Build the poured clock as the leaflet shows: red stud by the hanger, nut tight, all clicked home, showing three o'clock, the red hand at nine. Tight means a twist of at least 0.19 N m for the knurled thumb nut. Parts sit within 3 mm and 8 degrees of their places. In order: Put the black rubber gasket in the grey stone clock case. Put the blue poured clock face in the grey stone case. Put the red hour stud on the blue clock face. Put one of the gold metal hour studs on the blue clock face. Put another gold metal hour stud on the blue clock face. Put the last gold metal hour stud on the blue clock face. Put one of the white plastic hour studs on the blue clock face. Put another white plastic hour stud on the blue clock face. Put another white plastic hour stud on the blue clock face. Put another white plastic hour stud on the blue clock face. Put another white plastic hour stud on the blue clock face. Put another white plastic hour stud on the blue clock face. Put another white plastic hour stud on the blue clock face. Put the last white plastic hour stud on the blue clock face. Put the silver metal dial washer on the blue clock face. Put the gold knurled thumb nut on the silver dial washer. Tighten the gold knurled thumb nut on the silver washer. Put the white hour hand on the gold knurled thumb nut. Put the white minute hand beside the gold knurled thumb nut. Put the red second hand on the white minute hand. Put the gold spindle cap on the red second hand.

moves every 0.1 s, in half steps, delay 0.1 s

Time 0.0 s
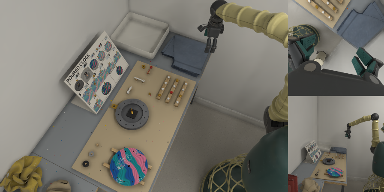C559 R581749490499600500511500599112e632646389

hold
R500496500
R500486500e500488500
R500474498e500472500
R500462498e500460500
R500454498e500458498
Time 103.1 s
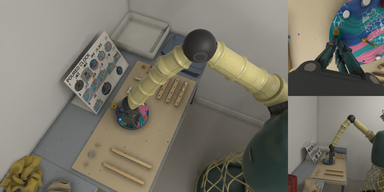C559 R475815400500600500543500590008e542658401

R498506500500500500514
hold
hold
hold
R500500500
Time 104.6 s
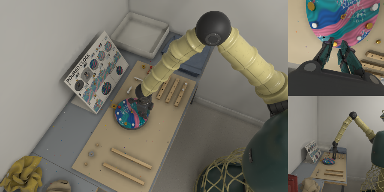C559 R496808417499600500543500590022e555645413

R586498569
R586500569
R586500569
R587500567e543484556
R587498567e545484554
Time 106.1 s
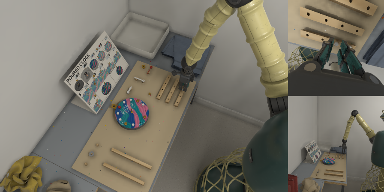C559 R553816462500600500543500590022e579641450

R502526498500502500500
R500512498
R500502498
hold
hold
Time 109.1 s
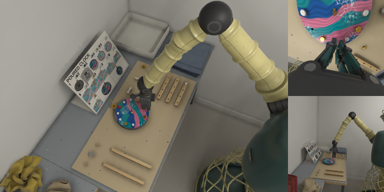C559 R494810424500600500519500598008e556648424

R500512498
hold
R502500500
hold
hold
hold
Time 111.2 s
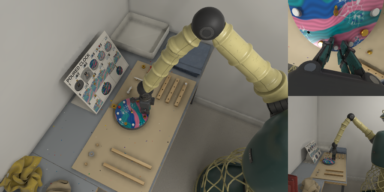C559 R494816424500600500519500598022e551653423

R500480498
R502468502
R508462506
R523468517500502500500
R544484532500504500500
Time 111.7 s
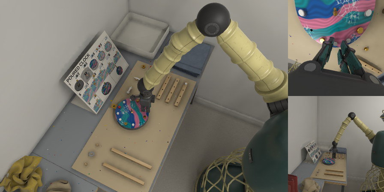C559 R496809425500600500519500598022e557647424

R563496549500508500500
R575498558500510500500
R583498562500510498500e542480542
R585498565500510498500e544482544
R585500565502510500500e544484542
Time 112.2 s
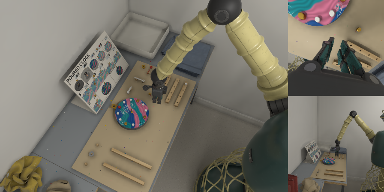C559 R518808443500600500528500596022e567642434

R585500565502510500500e544484540
R585498565500510498500e544486540
R585498565500510498500e546488538
R583500564502508500500e548490539
R583500564502508500500e548490541
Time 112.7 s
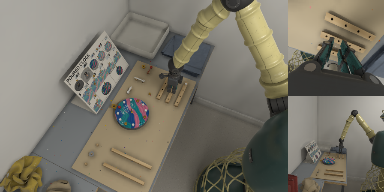C559 R541809460499600500537500593022e581638447

R581498562500510498500e548492539
R577498558500510498500e546494534
R562506547502508498500e532500530
R544516534e511508523
R527532519500502498500e487522517
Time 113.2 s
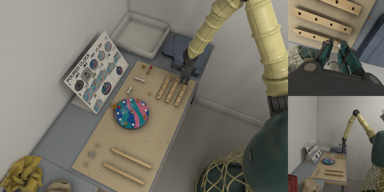C559 R557810472500600500542500591022e591638457

R512546509500502500500e465532514
R502546502e461534512
R500532500e470526506
R500516498e484514503
Re494506502
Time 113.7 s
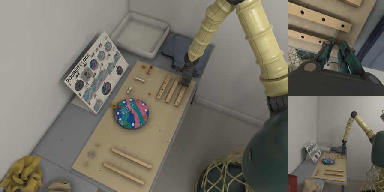C559 R558820474500600500543500590022e584645460

R500500498
hold
hold
R500500500500500500478
hold
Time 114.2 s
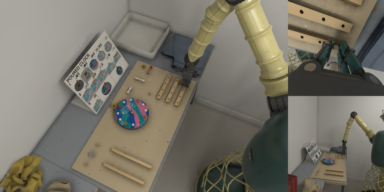C559 R558820474500600500543500590021e584645460

hold
R500498498
hold
hold
R500490498
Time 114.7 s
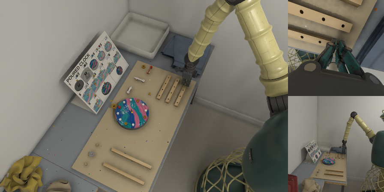C559 R558820474500600500543500590008e584645460

R500476500
R500456498
R496438496
R485438483500502498500
R468454468500504498500
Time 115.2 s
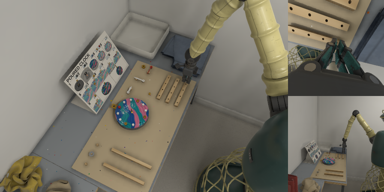C559 R556807471500600500544500590008e592636455

R447474451502506500500
R431490436500506500500
R424498426500508500500
R422500424500508500500
R420500424500508500500e451510451
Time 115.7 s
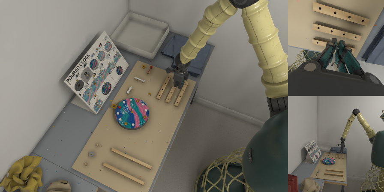C559 R537805453501600501550499587008e579634439

R420500424498508502500e456510456
R422500426498508502500e455510450
R420500426498508502500
R420500424500508502500
R422500424500508502500
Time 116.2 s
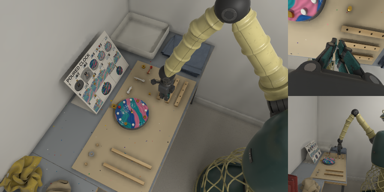C559 R515805433500600501557499582008e566637424

R422500424500508500500
R420500426498508500500
R420500426498508502500
R422500426500508502500
R429500432500508502500
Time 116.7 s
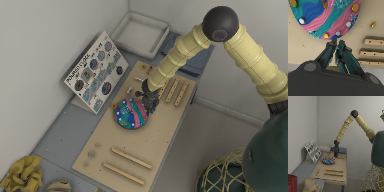C559 R494805413501600500563499578008e555643407

R437500441500506502500
R454506458500504502500
R473516475
R489522487498502500500
R496522496
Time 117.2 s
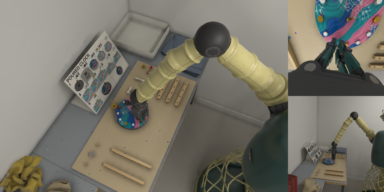C559 R485808404501600500565500576008e549648399

R498516500
hold
hold
hold
hold
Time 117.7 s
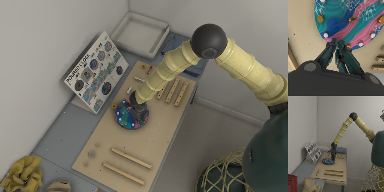C559 R485810404500600500565500576008e548649399

hold
R502502500
hold
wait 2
R498506500
R498514498
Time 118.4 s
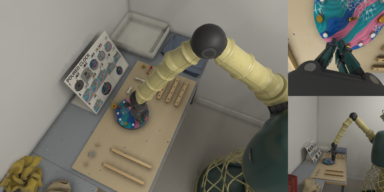C559 R485811405500600500565500576008e548650399

R500522498
R500524500
R500520500
R500514500
hold
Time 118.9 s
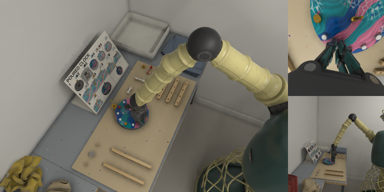C559 R485815404500600500565500576008e545653399

hold
R500504500500500500515
R500504500500500500514
hold
hold
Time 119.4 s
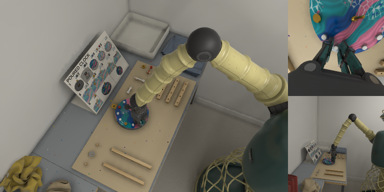C559 R485816404500600500565500576022e545654399

R500498500
R500486500
R498470500
R494456496
R489454489e520476495
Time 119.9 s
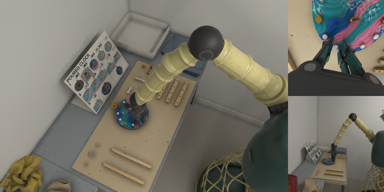C559 R484809404500600500565500576022e547650399

R465466476e507492484
R444484463e487514473
R425496450e474528465
R415502441e466538462
R411500439e466544460
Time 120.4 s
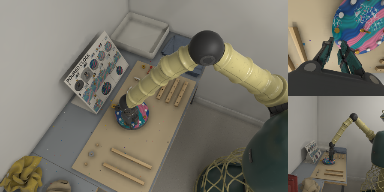C559 R469806394501600500565500576022e544654391

R411500441e466546460
R411500439e466550462
R411500439e468552464
R411502439e468558464
R411502441e468562466
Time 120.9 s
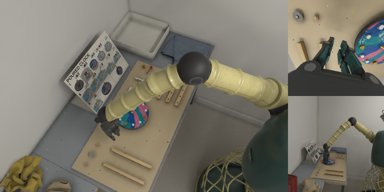C559 R445806378501600500565500576022e535668381

R411502441e468568468
R413502441e468574468
R421506446e469576472
R432512454e473574477
R450518467e481562485
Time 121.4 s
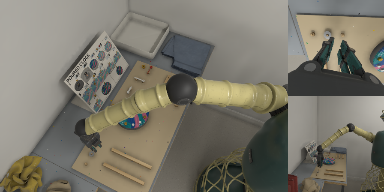C559 R422807362501600500565499576022e526689373

R467520480e486546491
R484512491e496522496
Re500504498
hold
hold
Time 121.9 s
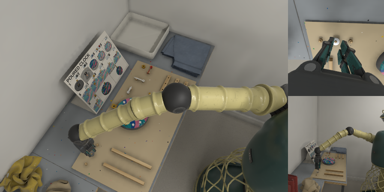C559 R419809360501600500565500576022e524695371

R502512498502500500520
R502526498
R500544498
R500550500
R502544500
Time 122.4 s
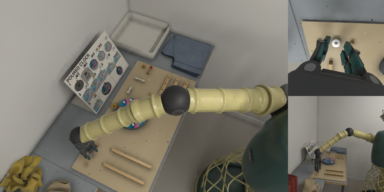C559 R419818360501600500565499576042e523701371

R500528500
R500512500
hold
hold
hold
R500500500500500502460
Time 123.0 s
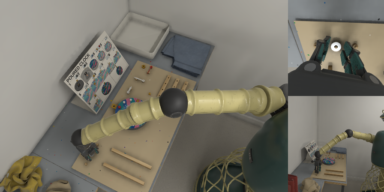C559 R419821360501600500565499576042e522703371

R500500500500500502460
R502498500500500500460
R502500500500500498472
R500498500
R500484500
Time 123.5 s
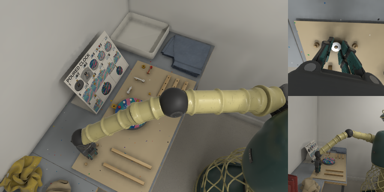C559 R419822360501600500565499576025e522703371

R500464500
R506438504500496502500
R515420513500490500500
R530414534500478500500
R547426555498466498500
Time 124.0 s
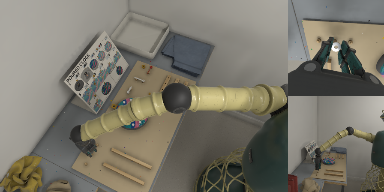C559 R422805364499600501559500581025e526687373

R562450571498456498500e532410570
R570470580500448498500e532422580
R572488582500446498500
R572494580500446498500
R574500580500446498500
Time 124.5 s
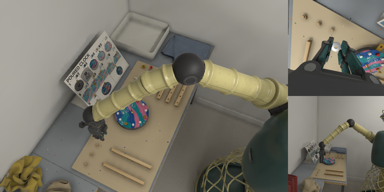C559 R440798384499600500516500599025e536667393

R572498580500446498500
R572498582500446498500
R572498582500448498500
R572498582500448498500
R570500580500448498500
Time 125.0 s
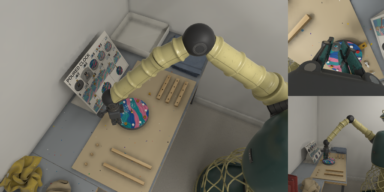C559 R457798404499600500472500596025e546657417

R564506572500452498500
R555512561500458498500
R540516544502470498500
R526518529502482500500
R513512513500492500500
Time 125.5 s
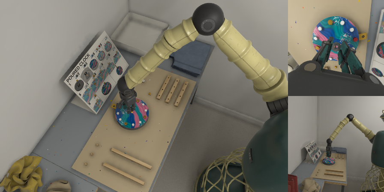C559 R472801420500600500439500579025e553655433

hold
R500498500
hold
R500500500
R502508500
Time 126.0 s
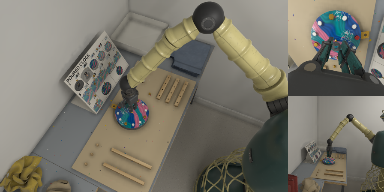C559 R473802421500600500437500578025e554656434

R502518502
R502532500
R500542500
R500546498e480528501
R500542498e480528501
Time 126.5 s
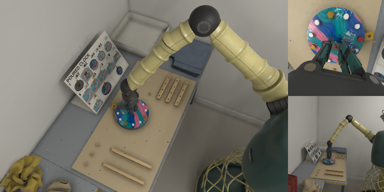C559 R473812422500600500437500578025e550661434

R502532498e486520499
R500520500
hold
hold
hold
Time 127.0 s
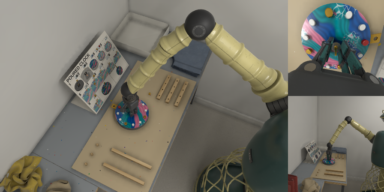C559 R473816422500600500437500578025e547664434

hold
R500500498
R500498498
hold
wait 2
R500500498500498500515
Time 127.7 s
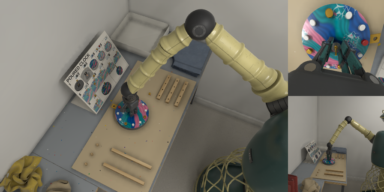C559 R473815422500600500437500578025e548664434

hold
hold
hold
R500490500
R500474500
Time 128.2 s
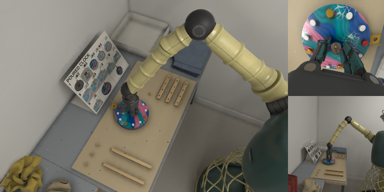C559 R473814421500600500436500577040e548664434

R502454500
R502436502
R503436514500496500500
R506454536500490500500
R511476565500482500500
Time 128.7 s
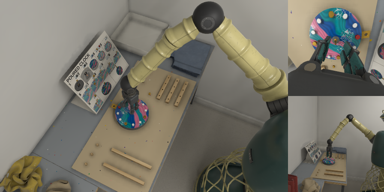C559 R474801427499600500432500574040e556656438

R515492589500474498500
R518498605500468498500
R520500609500466500500e545524591
R520500609500466500500e549526589
R520500609502466500500e548528583
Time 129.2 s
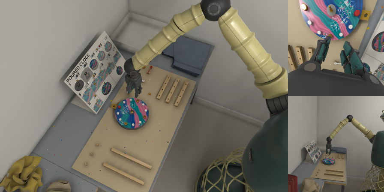C559 R479800452500600499415500553040e567661460

R518498609502466500500
R520498609500468500500
R520498609500468500500
R520500609502466500500
R518510611502466500500
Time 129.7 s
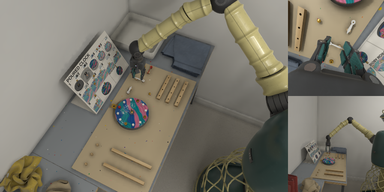C559 R485800485500600500402500521040e580669479

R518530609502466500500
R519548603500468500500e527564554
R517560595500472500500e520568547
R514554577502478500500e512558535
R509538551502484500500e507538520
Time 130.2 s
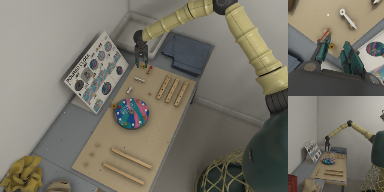C559 R490813509501600499400500497040e587686492

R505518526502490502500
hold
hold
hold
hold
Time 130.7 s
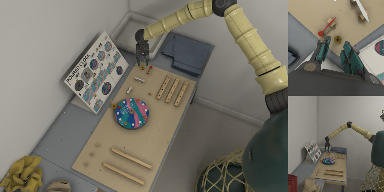C559 R490815513500600500400500492040e587688494

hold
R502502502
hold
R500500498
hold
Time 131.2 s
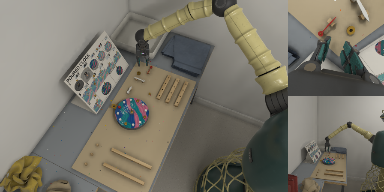C559 R490816513500600500400500493040e587688494

hold
hold
R495488490500500500496
R487478475
R478472457
